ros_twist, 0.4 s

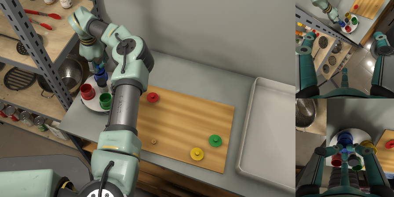R 624 -115 969, 0 -1 -100, -66 -75 1, 10, tips 0 -14 146, 11 7 145, -11 6 146. L 373 136 1263, 46 -51 -73, -80 -60 -8, 142, tips 0 82 147, 71 -41 147, -71 -41 147. Base. Camera -30 -308 1784, 52 0 -86, -5 -100 -3

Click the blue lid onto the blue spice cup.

right_twist: {linear: {x: 0.000, y: -0.001, z: -0.024}, angular: {x: 0.02, y: -0.01, z: 0.00}}
right_gripper: {position: 0.000}
right_thumb: {thumb_x: 0.000, thumb_y: 0.000, thumb_z: 0.000}
right_index: {index_x: 0.000, index_y: 0.000, index_z: 0.000}
right_middle: {middle_x: 0.000, middle_y: 0.000, middle_z: 0.000}
left_twist: {linear: {x: 0.000, y: 0.000, z: 0.000}, angular: {x: 0.00, y: 0.00, z: 0.00}}
left_gripper: {position: 0.142}
left_thumb: {thumb_x: 0.000, thumb_y: 0.000, thumb_z: 0.000}
left_index: {index_x: 0.000, index_y: 0.000, index_z: 0.000}
left_middle: {middle_x: 0.000, middle_y: 0.000, middle_z: 0.000}
cmd_vel: {linear: {x: 0.000, y: 0.000}, angular: {z: 0.000}}
